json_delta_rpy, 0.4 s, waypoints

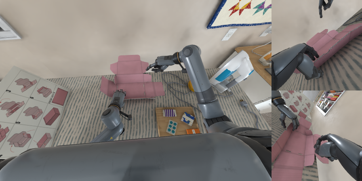R 544 -175 1058, 9 20 -98, 36 91 22, 0, tips 35 77 95, 30 111 120, 6 40 65, -13 38 59. L 414 58 947, 34 -6 -94, -93 14 -35, 47, tips 17 -15 123, 26 -78 124, 6 -79 124, -15 -79 121. Base. Head -5 59. Camera 117 -4 1552, 51 -4 -86, -8 -100 0

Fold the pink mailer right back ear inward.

{"right": {"position": {"x": 15.6, "y": -51.3, "z": -35.6}, "rotation": {"roll": 1.1, "pitch": -0.6, "yaw": -6.0}, "thumb": {"thumb_x": 0.5, "thumb_y": 0.1, "thumb_z": -0.1}, "index": {"index_x": -0.3, "index_y": -0.2, "index_z": 0.1}, "middle": {"middle_x": 0.0, "middle_y": -0.1, "middle_z": 0.6}, "ring": {"ring_x": 0.2, "ring_y": 0.0, "ring_z": -0.4}}, "left": {"position": {"x": 6.1, "y": -9.3, "z": -1.7}, "rotation": {"roll": 3.1, "pitch": 16.4, "yaw": -1.0}, "thumb": {"thumb_x": 0.1, "thumb_y": -0.7, "thumb_z": 0.1}, "index": {"index_x": 0.4, "index_y": 0.0, "index_z": 0.0}, "middle": {"middle_x": 0.0, "middle_y": -0.1, "middle_z": 0.0}, "ring": {"ring_x": -0.2, "ring_y": -0.1, "ring_z": 0.0}}, "head": {"pan": 0.1, "tilt": -0.1}}
